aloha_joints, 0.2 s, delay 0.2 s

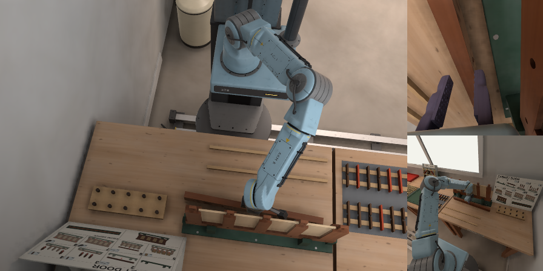R joints -35 63 -46 85 -111 -64 -95, 646 95 65, 1 -1 -100, 100 -6 1, 31. Torso joints 592. Base. Camera 940 -5 1287, -41 -7 -91, -13 99 -2
[-0.610, 1.101, -0.803, 1.479, -1.942, -1.113, -1.661, 0.43, 0.592, 0.000, 0.000, 0.000]

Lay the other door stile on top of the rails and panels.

[-0.596, 1.143, -0.773, 1.485, -1.916, -1.059, -1.709, 0.43, 0.592, 0.000, 0.000, 0.000]
